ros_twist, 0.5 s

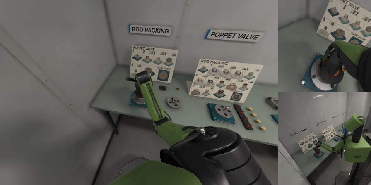R 569 -233 106, 5 21 -98, 80 -59 -9, 3, tips 15 34 107, 20 59 108, 6 45 62, -10 43 55. Base. Head -26 49. Camera 120 -35 629, 59 -29 -75, -44 -90 0

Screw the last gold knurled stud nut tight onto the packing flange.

twist: {linear: {x: 0.000, y: 0.003, z: -0.004}, angular: {x: -0.07, y: 0.00, z: 0.13}}
gripper: {position: 0.005}
thumb: {thumb_x: -0.013, thumb_y: -0.042, thumb_z: 0.026}
index: {index_x: -0.004, index_y: 0.039, index_z: 0.021}
middle: {middle_x: 0.000, middle_y: 0.000, middle_z: 0.000}
ring: {ring_x: 0.000, ring_y: 0.000, ring_z: 0.000}
cmd_vel: {linear: {x: 0.000, y: 0.000}, angular: {z: 0.000}}
head: {pan: 0.00, tilt: 0.00}
